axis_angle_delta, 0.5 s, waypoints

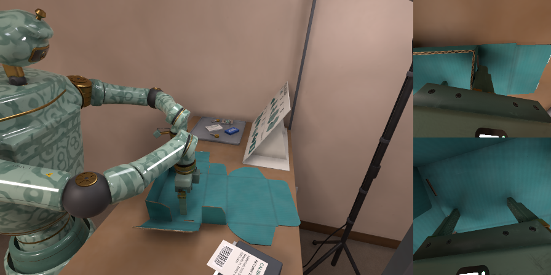R 562 27 15, 1 0 -100, -2 100 0, 107. L 506 189 35, -1 0 -100, 25 97 0, 0. Base. Camera 694 -551 565, -10 88 -47, 99 12 0

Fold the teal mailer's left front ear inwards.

right position: 0.0 0.0 -1.6; rotation: 0.88 0.44 0.16 0.5; gripper: 10.8
left position: -1.5 -4.7 0.0; rotation: 0.00 -0.01 1.00 15.7
base: 0.0 0.0 0.0
